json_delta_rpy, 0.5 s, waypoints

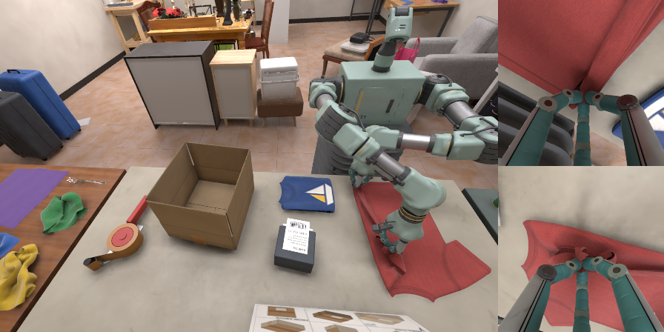R 607 -20 854, 13 1 -99, -97 22 -13, 2, tips 0 -7 147, 9 6 146, -7 6 146. L 326 -61 830, 0 0 -100, 92 -39 0, 4, tips 0 15 144, 8 0 145, -7 1 146. Base. Camera 965 -385 1561, -69 -13 -71, -12 99 -7

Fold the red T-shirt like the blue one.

{"right": {"position": {"x": 0.4, "y": 12.1, "z": -20.1}, "rotation": {"roll": 0.0, "pitch": -0.1, "yaw": 0.0}, "grip": 0.24, "thumb": {"thumb_x": 0.0, "thumb_y": 27.6, "thumb_z": -19.6}, "index": {"index_x": -31.5, "index_y": -19.7, "index_z": -27.7}, "middle": {"middle_x": 31.2, "middle_y": -19.8, "middle_z": -28.3}}, "left": {"position": {"x": -0.3, "y": 2.9, "z": -2.1}, "rotation": {"roll": -0.2, "pitch": 0.4, "yaw": 0.4}, "grip": 0.18, "thumb": {"thumb_x": 0.0, "thumb_y": -19.2, "thumb_z": -11.4}, "index": {"index_x": -32.7, "index_y": 13.9, "index_z": -26.8}, "middle": {"middle_x": 32.5, "middle_y": 13.9, "middle_z": -28.5}}, "base": {"forward": 0.0, "left": 0.9, "turn_left": 0.0}}
